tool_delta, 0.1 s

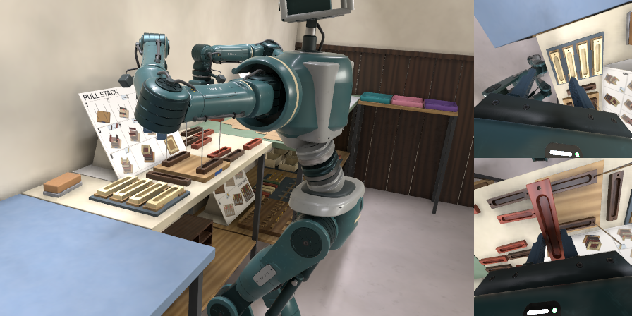R -110 305 1460, 0 100 1, -39 1 -92, 30. L -193 268 1027, 0 100 0, -61 0 79, 66. Base. Camera 493, 2 30 95, 100 -6 0

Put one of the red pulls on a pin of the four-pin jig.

R500500517500500500490 L500500500 B500500500
